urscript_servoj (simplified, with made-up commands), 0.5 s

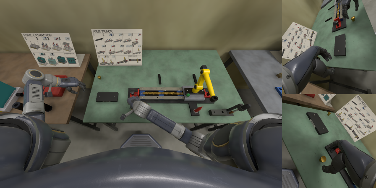R joints 46 11 -104 98 -9 -64 33, 348 61 68, -1 0 -100, 87 50 -1, 59, tips 15 10 125, 23 84 126, 6 84 126, -10 40 66, -21 39 60. L joints 74 47 -58 64 75 -89 -84, 443 429 133, 0 0 -100, -50 86 1, 32, tips 15 -23 125, 23 -70 125, 6 -70 126, -10 -40 66, -21 -39 59. Torso joints 753. Base. Head 0 62. Camera 97 2 745, 47 0 -88, 0 -100 0
right: servoj([0.7969, 0.1837, -1.8118, 1.7075, -0.1568, -1.1083, 0.5812])
right: rq_move(97)
right: set_thumb([0.015, 0.010, 0.125])
right: set_index([0.023, 0.084, 0.126])
right: set_middle([0.006, 0.084, 0.126])
right: set_ring([-0.010, 0.040, 0.066])
right: set_little([-0.021, 0.039, 0.060])
left: servoj([1.2980, 0.8230, -1.0132, 1.1175, 1.3084, -1.5531, -1.4614])
left: rq_move(169)
left: set_thumb([0.015, -0.023, 0.125])
left: set_index([0.023, -0.070, 0.125])
left: set_middle([0.006, -0.070, 0.126])
left: set_ring([-0.010, -0.040, 0.066])
left: set_little([-0.021, -0.039, 0.059])
set_torso([0.753])
set_base([0.000, 0.000, 0.0000])
set_head([-0.0001, 1.0828])

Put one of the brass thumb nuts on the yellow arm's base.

right: servoj([0.8262, 0.2078, -1.8890, 1.6188, -0.1845, -1.0149, 0.6585])
right: rq_move(120)
right: set_thumb([0.015, 0.014, 0.125])
right: set_index([0.023, 0.080, 0.126])
right: set_middle([0.006, 0.079, 0.126])
right: set_little([-0.021, 0.039, 0.059])
left: set_index([0.024, -0.070, 0.125])
set_head([0.0007, 1.0815])
